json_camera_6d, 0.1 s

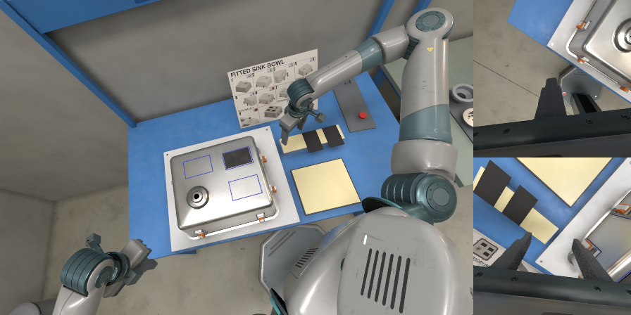R 232 -96 928, 12 40 91, -73 66 -19, 86. L -259 325 678, 13 39 91, 59 -77 24, 0. Base. Camera 1018, -13 -39 -91
{"right": {"position": [0.232, -0.096, 0.928], "rotation": [0.676, 0.638, -0.370, -0.728, 0.658, -0.194], "gripper": 0.086}, "left": {"position": [-0.259, 0.325, 0.678], "rotation": [-0.793, -0.509, 0.333, 0.594, -0.768, 0.239], "gripper": 0.000}, "base": [0.000, 0.000, 0.000]}

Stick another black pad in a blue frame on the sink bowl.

{"right": {"position": [0.296, -0.103, 0.967], "rotation": [0.442, 0.798, -0.409, -0.888, 0.454, -0.074], "gripper": 0.086}, "left": {"position": [-0.259, 0.325, 0.677], "rotation": [-0.793, -0.509, 0.333, 0.594, -0.768, 0.240], "gripper": 0.000}, "base": [0.000, 0.000, 0.000]}
